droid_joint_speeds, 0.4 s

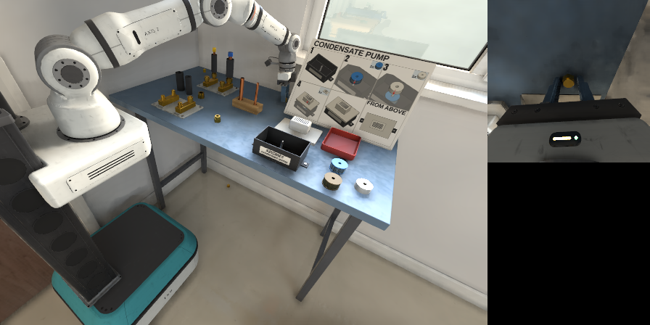R joints 21 66 48 -8 62 65, 751 -292 818, 2 -14 -99, 99 14 0, 33. Torso joints 455. Camera -177 -624 1222, 67 36 -64, 54 -84 9

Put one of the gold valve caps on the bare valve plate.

[0.00, 0.01, 0.00, 0.00, -0.01, 0.00, 0.70, 0.000]
